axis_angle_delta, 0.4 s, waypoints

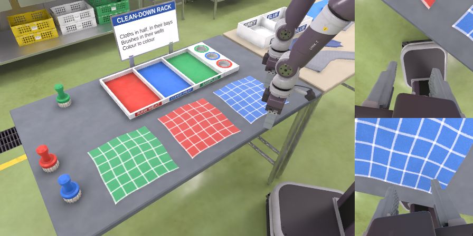R 407 -185 114, -1 0 -100, -28 -96 0, 50. L 415 47 117, -1 0 -100, -28 -96 0, 50. Base. Camera 604 748 758, 14 -70 -70, -98 -20 1

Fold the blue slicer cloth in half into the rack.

right position: 9.3 -7.2 -5.1; rotation: -0.02 -0.02 -1.00 20.4
left position: -1.1 -14.6 -5.5; rotation: -0.01 0.00 -1.00 20.3
